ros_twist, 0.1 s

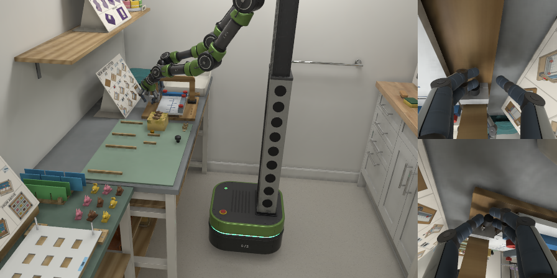R 636 -195 47, -6 50 -87, -90 -40 -16, 10, tips 0 -14 146, 12 12 147, -12 14 147. L 649 -54 49, 8 -30 -95, 100 3 8, 30, tips 0 24 145, 12 -23 147, -12 -23 146. Base. Camera 76 2133 949, 8 -88 -46, -99 -10 3

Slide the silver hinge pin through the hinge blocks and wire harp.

right_twist: {linear: {x: 0.000, y: 0.000, z: 0.000}, angular: {x: 0.00, y: 0.00, z: 0.00}}
right_gripper: {position: 0.007}
right_thumb: {thumb_x: 0.000, thumb_y: 0.000, thumb_z: 0.000}
right_index: {index_x: 0.000, index_y: 0.000, index_z: 0.000}
right_middle: {middle_x: 0.000, middle_y: 0.000, middle_z: 0.000}
left_twist: {linear: {x: 0.000, y: 0.000, z: 0.000}, angular: {x: 0.00, y: 0.00, z: 0.00}}
left_gripper: {position: 0.030}
left_thumb: {thumb_x: 0.000, thumb_y: 0.000, thumb_z: 0.000}
left_index: {index_x: 0.000, index_y: 0.000, index_z: 0.000}
left_middle: {middle_x: 0.000, middle_y: 0.000, middle_z: 0.000}
cmd_vel: {linear: {x: 0.000, y: 0.000}, angular: {z: 0.00}}
